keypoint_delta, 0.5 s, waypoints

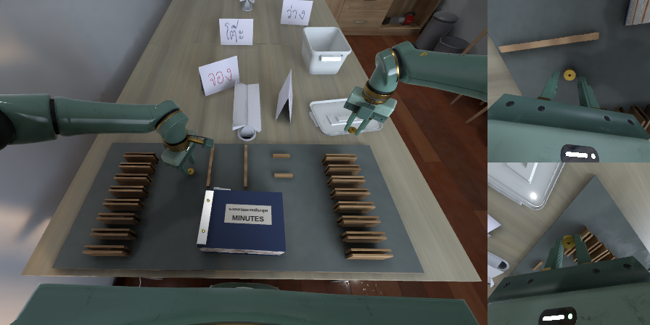R 343 462 437, 0 100 0, 83 0 -56, 23. L -176 544 348, 0 100 1, -36 1 -93, 36. Base. Head 2 56. Camera 1342, 0 83 56, 100 0 0

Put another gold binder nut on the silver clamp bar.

R500500500519500486481500513 L499522500 B500500500
